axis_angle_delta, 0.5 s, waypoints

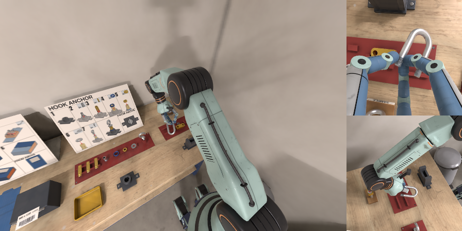R 460 2 98, -49 -20 -85, 25 90 -35, 4, tips 0 -18 145, 4 3 145, -6 2 145. Base. Camera 46 178 675, 60 -27 -75, -41 -91 0

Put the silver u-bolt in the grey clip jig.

position: -4.6 -2.0 3.6; rotation: -0.59 -0.12 -0.80 46.8; gripper: 1.5; thumb: 0.0 1.9 -1.1; index: -2.4 -1.5 -2.1; middle: 2.5 -1.4 -2.1
base: 0.0 0.0 0.0
